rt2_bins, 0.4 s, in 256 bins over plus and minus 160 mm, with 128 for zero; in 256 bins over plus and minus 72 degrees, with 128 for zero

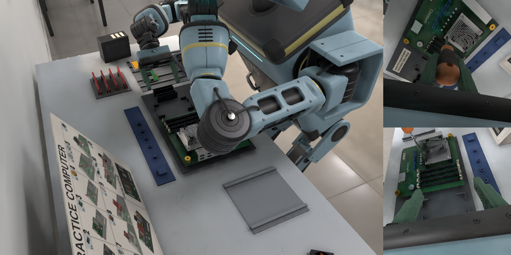R 397 -137 130, 0 82 -57, 100 1 0, 90. L 331 26 210, 1 0 -100, 91 40 0, 31. Base. Camera 659 735 732, -29 -69 -66, -92 40 -2

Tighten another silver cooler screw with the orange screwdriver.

0 128 128 128 128 128 128 46 128 128 130 128 128 133 255 128 128 128
